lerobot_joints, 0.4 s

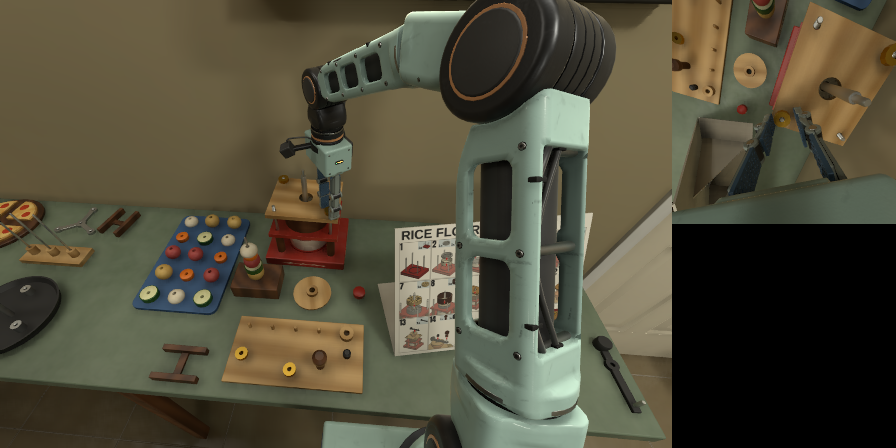R joints 0 35 31 87 -20 63 -87, 536 195 211, 0 0 -100, 84 54 0, 36. Torso joints 449. Base. Head 4 46. Camera 1 141 706, 69 5 -72, 7 -100 0
{"j1.pos": 0.4, "j2.pos": 35.4, "j3.pos": 31.5, "j4.pos": 87.0, "j5.pos": -19.9, "j6.pos": 63.3, "j7.pos": -87.3, "grip.pos": 26, "t1.pos": 449.0, "forward.pos": 0.0, "left.pos": 0.0, "turn_left.pos": 0.0, "pan.pos": 4.1, "tilt.pos": 46.1}

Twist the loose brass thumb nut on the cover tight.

{"j1.pos": 2.7, "j2.pos": 36.4, "j3.pos": 35.3, "j4.pos": 87.1, "j5.pos": -22.8, "j6.pos": 63.7, "j7.pos": -104.4, "grip.pos": 12, "t1.pos": 449.0, "forward.pos": 0.0, "left.pos": 0.0, "turn_left.pos": 0.0, "pan.pos": 4.1, "tilt.pos": 46.1}
